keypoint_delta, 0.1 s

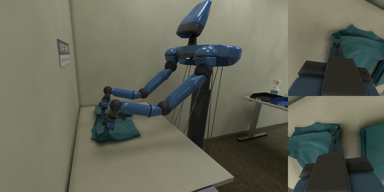R -336 505 1131, -20 93 -32, -33 24 91, 3. L -239 504 859, -35 93 12, -33 -24 91, 3. Base. Camera 571, 1 27 96, 100 -3 0

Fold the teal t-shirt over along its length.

R517484506488496500491494492 L519485507491496491487494500 B500500500
